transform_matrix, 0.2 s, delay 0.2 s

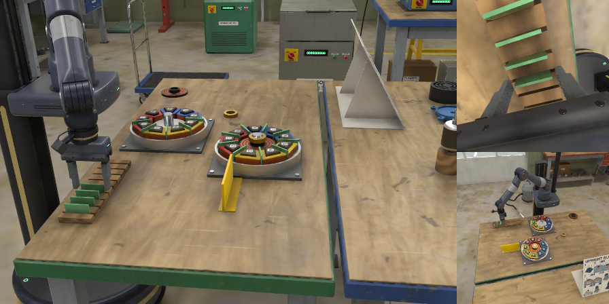R 311 -512 41, 0 -1 -100, -100 -1 0, 70. Base. Camera 813 -1547 641, -14 89 -43, 99 14 -3
matrix: 0.009 -1.000 -0.001 0.311 -1.000 -0.009 -0.006 -0.512 0.006 0.001 -1.000 0.041; gripper: 0.070
base: 0.000 0.000 0.000

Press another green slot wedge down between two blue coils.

matrix: 0.009 -1.000 -0.001 0.311 -1.000 -0.009 -0.006 -0.512 0.006 0.001 -1.000 0.040; gripper: 0.049
